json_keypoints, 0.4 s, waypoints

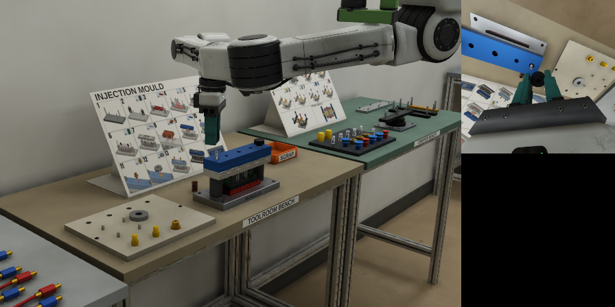R 812 -11 180, 1 0 -100, -22 98 0, 27. Base. Camera 229 1244 570, 37 -88 -30, -92 -40 2
{"arm": {"points": [811.5, -11.8, 300.4, 817.3, -34.3, 180.4, 807.0, 11.5, 180.5]}, "base": [0.0, 0.0, 0.000]}

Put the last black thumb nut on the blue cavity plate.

{"arm": {"points": [807.5, -27.9, 283.3, 814.1, -45.5, 163.3, 801.5, -10.7, 163.3]}}
